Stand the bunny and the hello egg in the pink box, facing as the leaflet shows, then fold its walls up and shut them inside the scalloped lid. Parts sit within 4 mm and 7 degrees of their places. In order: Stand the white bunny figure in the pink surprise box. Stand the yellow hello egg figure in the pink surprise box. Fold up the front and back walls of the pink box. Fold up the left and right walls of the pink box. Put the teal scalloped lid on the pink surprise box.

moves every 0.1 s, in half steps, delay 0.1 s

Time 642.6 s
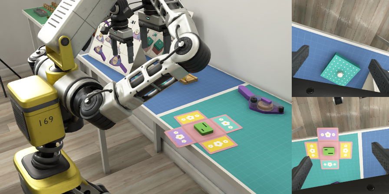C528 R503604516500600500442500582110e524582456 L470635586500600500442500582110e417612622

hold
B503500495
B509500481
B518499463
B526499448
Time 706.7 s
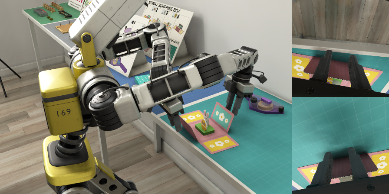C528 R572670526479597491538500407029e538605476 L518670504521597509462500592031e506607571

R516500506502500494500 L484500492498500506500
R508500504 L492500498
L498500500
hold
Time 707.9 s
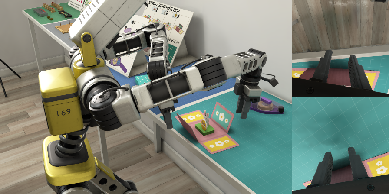C528 R579671518486599498511500401029e539603467 L511671511514599501489500599031e504610582

R506502460500534496500 L494502542500534504500
R504502458500534496500e500494448 L496504544500536504500
R502502456500536496500 L498504544500536504500
R498506454500538496500 L502504544502536504500
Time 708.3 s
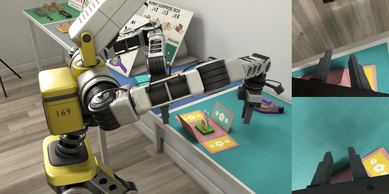C528 R580671509489599502484500401029e539601456 L510671520511599498516501599031e501612594

R494506454498538496500e494500444 L506506546502538504500
R490506454498538496500 L510506546502538506500
R488508454498538496500 L514506546502538506500e478506540
R484506454498536496500e488502444 L518506546504538504500e478502536
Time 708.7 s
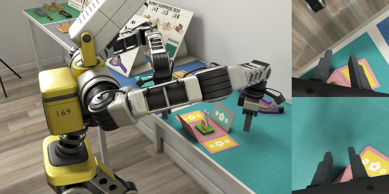C528 R579673499493600503457500410029e537600444 L512672530506600496543501590031e496614603

R480506456498536498500e486506444 L520508544504538502500
R476510458498538498500e484502450 L524508542502536504500
R472508462498536496500e482502450 L528508540502536504500
R470508466496536498500e482508452 L530508534504536502500
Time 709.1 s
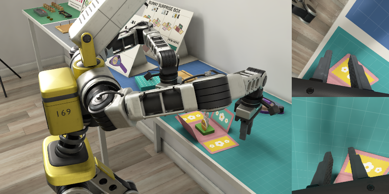C528 R574674491496600504436500423029e535601435 L517674539503600496563501577031e493616609

R468508468496534498500 L532510530504534502500
R468510472496532498500 L534510528504534502500
R466510476498532498500e484506466 L534510524504532502500
R468508480498530500500e486516466 L532510520504530502500
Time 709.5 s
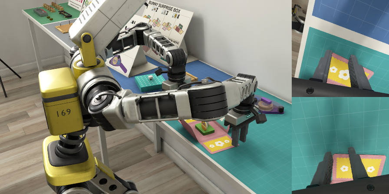C528 R567676484500600502417501444029e530602424 L525676546500600499583500556031e491618611

R470508482496528500500 L530508518502528502500
R472508484496524498500 L528508516502524500500
R474508488498520498500 L526508512502520500500
R484510492500512500500 L516510506502512500500
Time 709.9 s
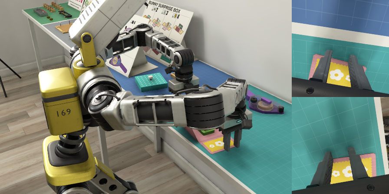C528 R560678480501600500408501460029e527603419 L531678549499600500592501540031e492619610

R494512498 L506512502
R498512502 L500512500
R500510502 L500508498
hold
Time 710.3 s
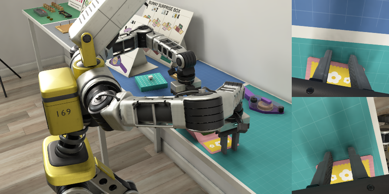C528 R560680480501600500408501462029e528604419 L531680549499600501592500538031e493620609

R500502500
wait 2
R500502500 L500502500
R500504502 L500504500
L500506498
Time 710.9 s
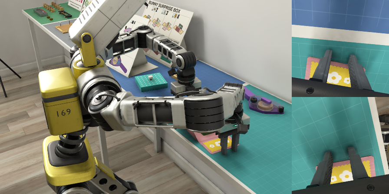C528 R560681480501600500408501462029e528604419 L531681549499600501592500538031e493620609

R498502502
R498502502 L500502498
R498502504
R498502506 L502500498
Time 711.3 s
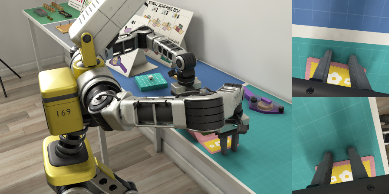C528 R559681481501600500408501462029e528604419 L531681549499600501592500539031e493621609

R496502508 L502500498
hold
R498502504 L500500498
R498502504
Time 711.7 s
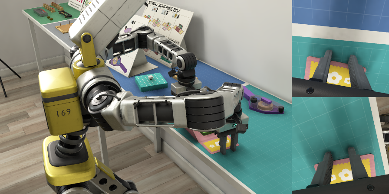C528 R559681481501600500408500462029e528604420 L532681548499600501592500539031e493621609

L502500498
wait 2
R498500504504502502500 L500498496496502498500
R498498504508502504500 L500496496492502496500
R498494504512500504500 L502496496488500496500
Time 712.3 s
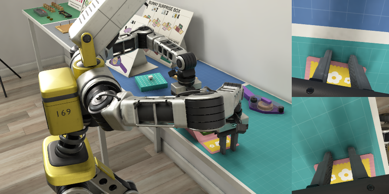C528 R559681481500600501407500462029e528604420 L532681549500600500593500538031e493621609

R498492506514500504500 L502494496486500494500
R498492506514500506500 L502492494486500494500
R500492506512500506500 L502490496488500494500
R502494500508500504500 L500492498492500496500
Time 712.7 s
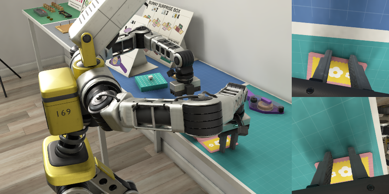C528 R559680482495599510407500462029e526606416 L532679548504599490593500538031e489622613

R500494500506500502500 L500494500494500498500
L500496500
hold
hold
